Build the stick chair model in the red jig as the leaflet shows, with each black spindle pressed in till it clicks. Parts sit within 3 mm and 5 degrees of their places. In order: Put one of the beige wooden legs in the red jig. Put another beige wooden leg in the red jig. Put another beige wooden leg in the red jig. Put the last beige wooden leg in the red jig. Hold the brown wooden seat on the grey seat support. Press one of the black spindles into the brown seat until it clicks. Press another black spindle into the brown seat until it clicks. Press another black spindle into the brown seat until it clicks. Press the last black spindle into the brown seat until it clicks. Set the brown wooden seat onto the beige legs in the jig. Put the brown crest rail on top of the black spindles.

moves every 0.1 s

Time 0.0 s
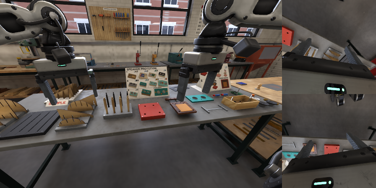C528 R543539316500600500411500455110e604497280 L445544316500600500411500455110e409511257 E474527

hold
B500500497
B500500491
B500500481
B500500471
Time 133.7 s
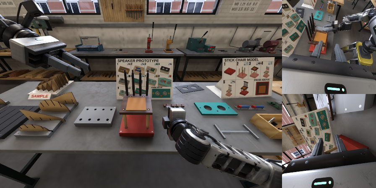C536 R532584328500544590500590456040e598585266 L456529317585553501501500400040e378530259 E500535

R512504511482500500500
R512504511482500500500
R511504510482500500500
R510504509483500500500
R510504509484500500500e500488512
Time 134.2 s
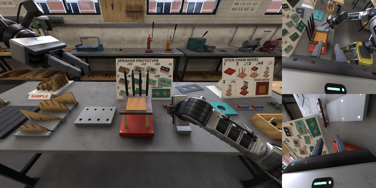C536 R538586334500571571500571429040e598579272 L456529317585553501501500400040e378530259 E500535

R511504509484500500500
R512503509484500500500
R511502508485500501500
R511501507486500500500
R511502506486500500500e499487510
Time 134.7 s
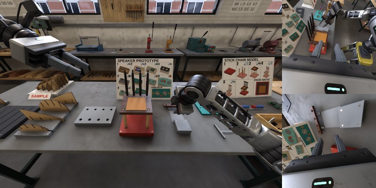C536 R544588339500588547501547412040e597574278 L456529317585553501501500400040e378530259 E500535

R510502506486500500500e503482510
R510501507487500500500e504480510
R510501507488500500500e502481510
R509502506489500500500e501482509
R508502506490500500500e500483508
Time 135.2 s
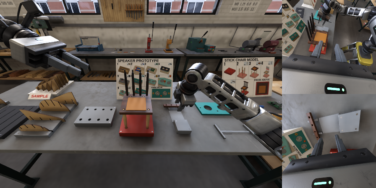C536 R549589342500597525501525403040e598564284 L456529317585553501501500400040e378530259 E500535

R507501505490500500500e499484508
R507501505491500500500e498485508
R507501504491500500500e497488507
R506501504492500500500e496491506
R505501503493500500500e496493505
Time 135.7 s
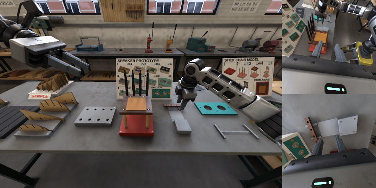C536 R553590345500600508501508400040e597557288 L456529317585553501501500400040e378530259 E500535

R504500502494500500500e497491505
R503500502495500500500e497493504
Re499495502
R500500500499500500500
hold
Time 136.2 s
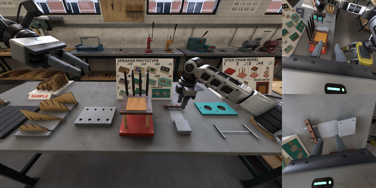C536 R554590346500600500501500400040e596553289 L456529317585553501501500400040e378530259 E500535

hold
B501500500
B510500500
B524500500
B538500499
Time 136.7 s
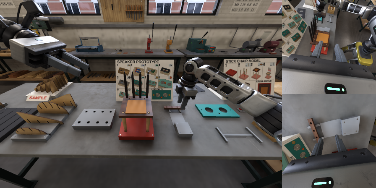C536 R554589346500600500501500400040e596554288 L456529317585553501501500400040e378530257 E500535

B544500499
B539500500
B525500500
hold
hold
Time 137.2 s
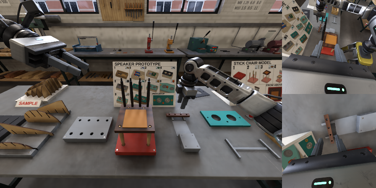C536 R554590345500600500501500400040e596553289 L456529317585553501501500400040e378530259 E500535

hold
hold
hold
hold
R500503499
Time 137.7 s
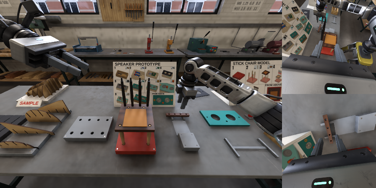C536 R554590346500600500501500400040e596554289 L456529317585553501501500400040e378530259 E500535

R500508500e503499498
R500512500
R500513500500500500497
R501516500
R501517501
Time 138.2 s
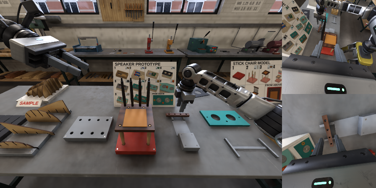C536 R555597345500600500501500400037e596555288 L456529317585553501501500400040e378530259 E500535

R500519501
R500520501
R500519500
R501518499
R501516499500500500497
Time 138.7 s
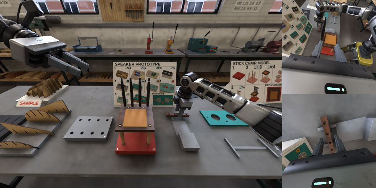C536 R555607346500600500501500400035e596559287 L456529317585553501501500400040e378530259 E500535

R501515500
R499511501
R499508500
hold
R500502500
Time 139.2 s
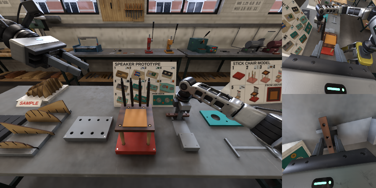C536 R555612346500600500501500400034e596562287 L456529317585553501501500400040e378530259 E500535

hold
hold
R500499500500500500466
hold
hold
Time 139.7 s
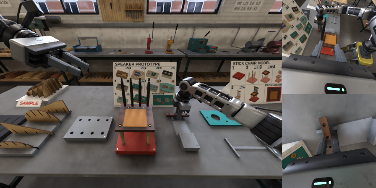C536 R555612346500600500501500400018e596562287 L456529317585553501501500400040e378530259 E500535

R500500500
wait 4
R499495500
R499489500
R499485500
R499484500
R499481500
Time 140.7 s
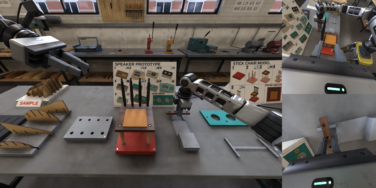C536 R554606346500600500501500400018e596560287 L456529317585553501501500400040e378530259 E500535

R500479500
R501477501
R501475501
R500473499
R500472497e504483502
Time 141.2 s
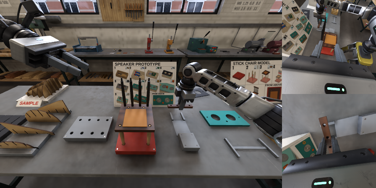C536 R554593346500600500501500400018e596554289 L456529317585553501501500400040e378530259 E500535

R500471496e507475501
R500470496e507470501
R498468495e506469500
R497467494e504469500
R496465493e503470499 Le500500500
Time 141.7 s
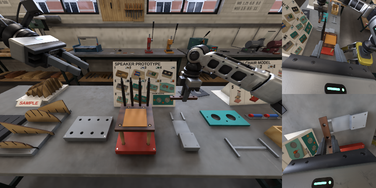C536 R554576343501600500501500400018e599539290 L456529317585553501501500400040e378530259 E500535

R495464491e502469497
R496463491e501468496 Le500499501
R496462491e500467495
R496461492500500501500e498467495
R495462493e496467494
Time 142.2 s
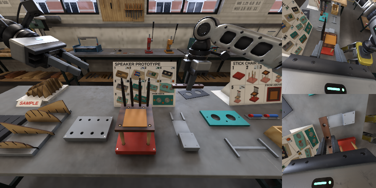C536 R551556338500600500501500400018e599521288 L456529317585553501501500400040e378530259 E500535

R494462493e494466493
R494463492e492468493
R489465491e489469493
R482467491e485469494
R474473492500501500500e481476499
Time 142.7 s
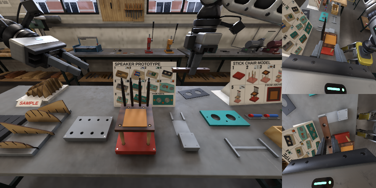C536 R546536334500600500501500400018e593504284 L456529317585553501501500400040e378530259 E500535

R468482492
R466491493
R466496494
R466498496
R466500497e477494506
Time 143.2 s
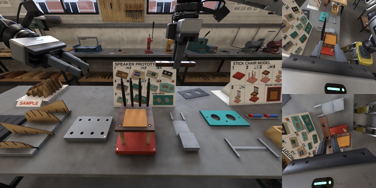C536 R528531330500600500500500400018e582499287 L456529317585553501501500400040e378530259 E500535

R466501497
R468501497
R469502496
R470503497
R472502497
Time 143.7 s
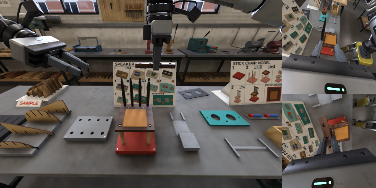C536 R511532328500600500500500400018e569497290 L456529317585553501501500400040e378530259 E500535

R475501497e481496501
R478502497
R480504498
R482506498
R484506498
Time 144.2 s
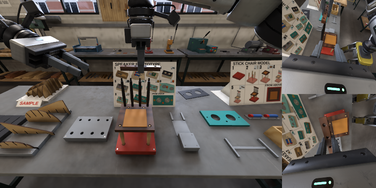C536 R499534327500600500500500400018e559497291 L456529317585553501501500400040e378530259 E500535

R489506499
R493507500
R497506500
R499504500
R501503500
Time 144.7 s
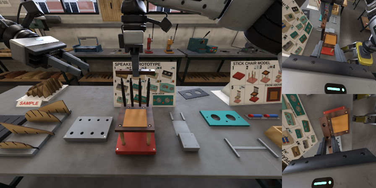C536 R495537326500600500500500400018e557498292 L456529317585553501501500400040e378530259 E500535

R501503500
R500503500
R499503500
R500503500
R500502500
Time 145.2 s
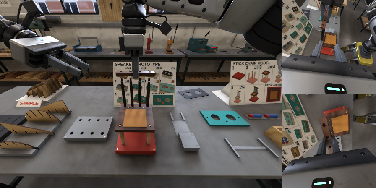C536 R495538326500600500500500400018e558499293 L456529317585553501501500400040e378530259 E500535

hold
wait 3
R499501500
hold
R499501501
R500501501
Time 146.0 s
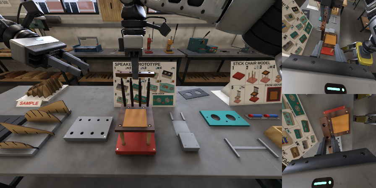C536 R495539327500600500500500400018e557499293 L456529317585553501501500400040e378530259 E500535

R500502501501500499500
hold
hold
R500500500
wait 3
R500501499
R500502499
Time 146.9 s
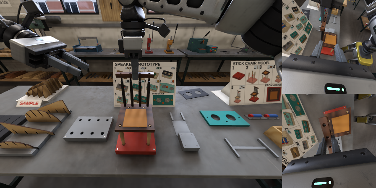C536 R495540326500600501500501400018e557499293 L456529317585553501501500400040e378530259 E500535

R500502500
R500502500
R500502500
R500502500
R500503501
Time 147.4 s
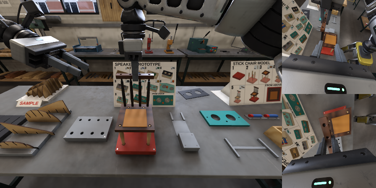C536 R495541326500600501500501400018e557500293 L456529317585553501501500400040e378530259 E500535

R500504501
R500504500
R500503499
R500503499
R500503500
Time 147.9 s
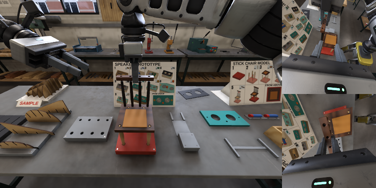C536 R495543326500600501500501400018e558501294 L456529317585553501501500400040e378530259 E500535

R500504500
R500504500
R500503500e500498499
R500502500
R500502500
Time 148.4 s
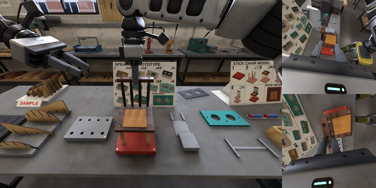C536 R495544326500600501500501400018e558501294 L456529317585553501501500400040e378530259 E500535

R500503500
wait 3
R499502500
R499501500499500500533
hold
hold
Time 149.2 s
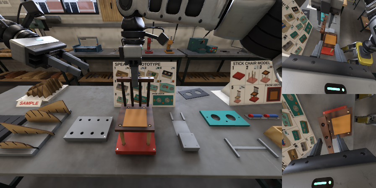C536 R495545326501600500500500400051e558501294 L456529317585553501501500400040e378530259 E500535

hold
hold
hold
hold
hold
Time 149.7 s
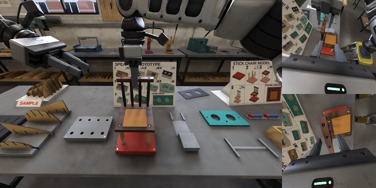C536 R494545326500600500500500400051e558501294 L456529317585553501501500400040e378530259 E500535

R500493501
R501486501
R501481499
R503480498500500500508
R509480495
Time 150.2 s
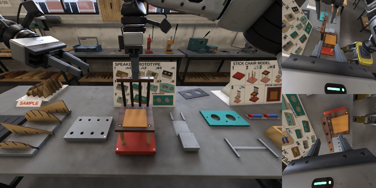C536 R496536326500600500500500400059e557498292 L456529317585553501501500400040e378530259 E500535

R516482493500500500507
R523488490500500502500e527493493
R528496488500500505508e539497492
R531499486500500508500
R532499485500500510507
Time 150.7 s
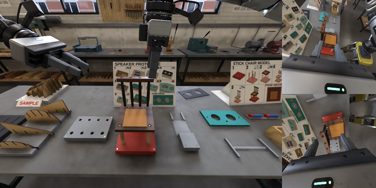C536 R510532320491600501500501400080e574496289 L456529317585553501501500400040e378530259 E500535

R533500484500500511500
R533501484499500511508
R531501485499500510500e544514481
R530501487499500510500
R528500488500500510500
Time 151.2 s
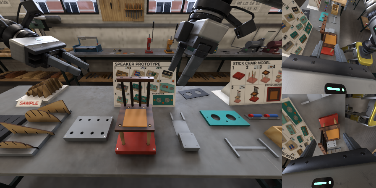C536 R527532312471596501500500400089e599504280 L456529317585553501501500400040e378530259 E500535

R527501489500500509500
R523501490499500507500
R520500491499500506500
R517500493500500505500
R514500494500500504500
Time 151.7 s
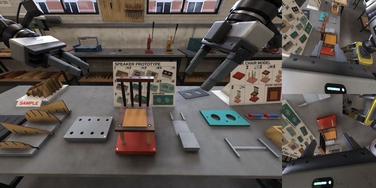C536 R538532307459591501499500400089e613513270 L456529317585553501501500400040e378530259 E500535

hold
R502500500500500501500
hold
hold
hold
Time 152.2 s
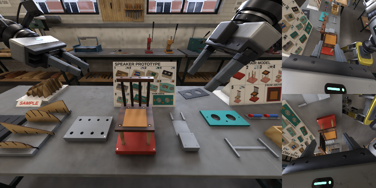C536 R539532307458591501499500400089e615514269 L456529317585553501501500400040e378530259 E500535

hold
hold
hold
hold
hold
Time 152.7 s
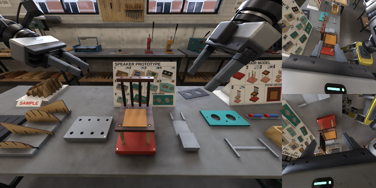C536 R539532307458591501499500400089e615514269 L456529317585553501501500400040e378530259 E500535

done
